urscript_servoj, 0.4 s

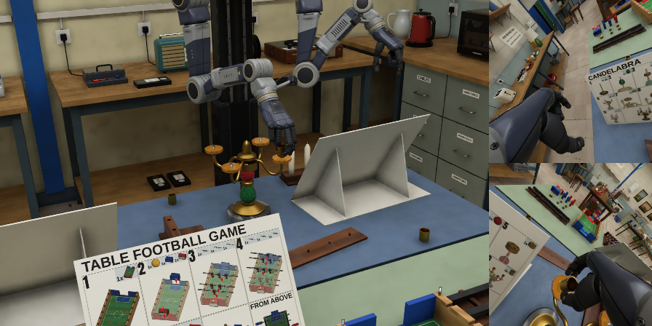R joints -21 11 5 96 -8 -71 11, 496 -91 237, -1 0 -100, 100 9 -1, 32, tips 14 23 125, 24 70 126, 6 70 125, -10 40 63, -22 40 56. L joints -11 12 68 134 8 -106 -27, 302 401 367, 1 0 -100, -88 -47 0, 43, tips 15 -7 124, 15 -87 126, 6 -44 74, -10 -40 66, -21 -39 60. Torso joints 836. Base. Camera 1809 -740 811, -85 34 -39, 38 92 -3
servoj([-0.3716, 0.1921, 0.0843, 1.6766, -0.1389, -1.2385, 0.1923]) # right
rq_move(171) # right
set_thumb([0.014, 0.023, 0.125]) # right
set_index([0.024, 0.070, 0.126]) # right
set_middle([0.006, 0.070, 0.125]) # right
set_ring([-0.010, 0.040, 0.063]) # right
set_little([-0.022, 0.040, 0.056]) # right
servoj([-0.1941, 0.2040, 1.1945, 2.3384, 0.1459, -1.8470, -0.4762]) # left
rq_move(141) # left
set_thumb([0.015, -0.007, 0.124]) # left
set_index([0.015, -0.087, 0.126]) # left
set_middle([0.006, -0.044, 0.074]) # left
set_ring([-0.010, -0.040, 0.066]) # left
set_little([-0.021, -0.039, 0.060]) # left
set_torso([0.836])
set_base([0.000, 0.000, 0.0000])

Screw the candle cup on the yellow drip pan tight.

servoj([0.0035, 0.3283, -0.0730, 1.5131, 0.5019, -1.4089, -0.8374]) # right
rq_move(173) # right
set_thumb([0.015, 0.024, 0.124]) # right
set_ring([-0.010, 0.040, 0.065]) # right
set_little([-0.021, 0.039, 0.059]) # right
servoj([-0.1910, 0.2089, 1.1919, 2.3385, 0.1421, -1.8498, -0.4796]) # left
